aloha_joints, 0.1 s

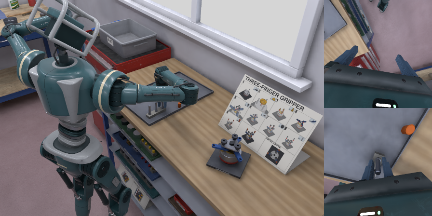R joints 77 56 -91 108 -101 81 44, 428 -248 46, 0 0 -100, 17 -99 0, 24. L joints 118 64 -88 124 -64 105 -91, 330 248 297, 0 0 -100, -42 91 0, 110. Torso joints 471. Base. Camera -762 -862 1023, 71 37 -60, 45 -89 -1
[2.056, 1.115, -1.535, 2.163, -1.123, 1.830, -1.594, 1.00, 1.342, 0.975, -1.585, 1.889, -1.756, 1.417, 0.760, 0.22, 0.471, 0.000, 0.000, 0.000]

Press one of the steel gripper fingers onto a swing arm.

[2.056, 1.115, -1.536, 2.163, -1.123, 1.830, -1.594, 1.00, 1.337, 0.975, -1.587, 1.887, -1.760, 1.411, 0.759, 0.22, 0.471, 0.000, 0.000, 0.000]
